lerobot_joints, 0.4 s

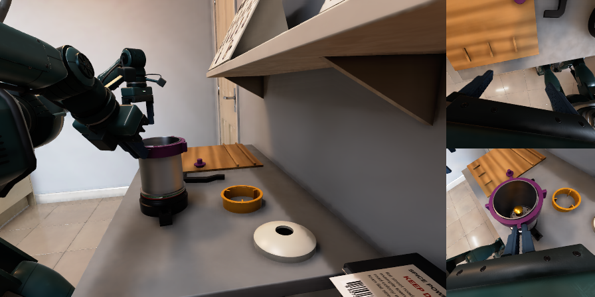R joints 127 47 -111 132 -83 38 24, 376 -26 158, 30 62 -72, 90 -44 0, 7. L joints 122 79 -94 121 -70 110 -159, 328 343 167, 0 0 -100, -42 -91 0, 110. Torso joints 270. Base. Camera 470 -549 286, 14 96 -25, 99 -16 -4
{"right_j1.pos": 127.1, "right_j2.pos": 46.9, "right_j3.pos": -111.0, "right_j4.pos": 132.0, "right_j5.pos": -83.0, "right_j6.pos": 37.6, "right_j7.pos": 23.7, "right_grip.pos": 6, "left_j1.pos": 122.0, "left_j2.pos": 78.8, "left_j3.pos": -94.0, "left_j4.pos": 121.0, "left_j5.pos": -69.8, "left_j6.pos": 109.8, "left_j7.pos": -159.5, "left_grip.pos": 100, "t1.pos": 270.1, "forward.pos": 0.0, "left.pos": 0.0, "turn_left.pos": 0.0}

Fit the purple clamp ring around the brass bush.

{"right_j1.pos": 126.1, "right_j2.pos": 46.8, "right_j3.pos": -112.1, "right_j4.pos": 132.7, "right_j5.pos": -86.7, "right_j6.pos": 36.0, "right_j7.pos": 25.9, "right_grip.pos": 0, "left_j1.pos": 122.0, "left_j2.pos": 78.8, "left_j3.pos": -94.0, "left_j4.pos": 121.0, "left_j5.pos": -69.8, "left_j6.pos": 109.8, "left_j7.pos": -159.5, "left_grip.pos": 100, "t1.pos": 270.1, "forward.pos": 0.0, "left.pos": 0.0, "turn_left.pos": 0.0}
